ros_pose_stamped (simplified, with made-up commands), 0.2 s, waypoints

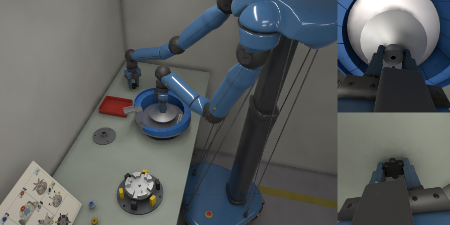R 560 -431 20, 0 1 -100, 86 51 0, 38. L 378 -84 138, 0 -1 -100, 5 -100 1, 40. Base. Camera 398 1058 1159, -3 -73 -68, -100 3 2
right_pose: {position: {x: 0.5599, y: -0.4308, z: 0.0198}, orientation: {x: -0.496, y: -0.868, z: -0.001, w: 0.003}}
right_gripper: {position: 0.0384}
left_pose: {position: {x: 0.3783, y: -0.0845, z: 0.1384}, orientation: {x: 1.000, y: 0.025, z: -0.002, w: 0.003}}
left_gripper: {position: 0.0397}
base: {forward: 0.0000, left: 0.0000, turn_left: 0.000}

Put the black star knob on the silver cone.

right_pose: {position: {x: 0.5597, y: -0.4307, z: 0.0201}, orientation: {x: -0.496, y: -0.868, z: -0.001, w: 0.003}}
right_gripper: {position: 0.0288}
left_pose: {position: {x: 0.3785, y: -0.0846, z: 0.1226}, orientation: {x: 1.000, y: 0.025, z: -0.002, w: 0.004}}
left_gripper: {position: 0.0000}
